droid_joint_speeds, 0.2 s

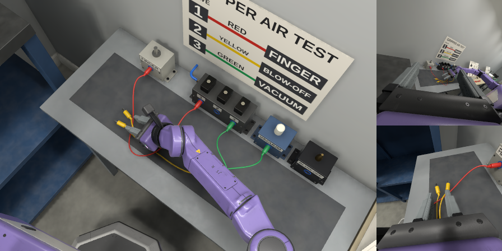R joints 89 45 79 109 106 34 -44, 494 18 63, 13 80 -58, 99 -16 0, 30. L joints 170 6 -77 114 146 -160 138, 323 458 366, 72 -69 -7, -64 -71 30, 94. Torso joints 722. Camera 206 -293 1010, 34 16 -93, 42 -91 0

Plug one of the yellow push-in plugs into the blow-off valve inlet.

[-0.06, -0.02, 0.04, -0.04, 0.08, 0.05, -0.17, 0.68, 0.00, 0.00, 0.00, 0.00, 0.00, 0.00, 0.00, 0.00, 0.000]
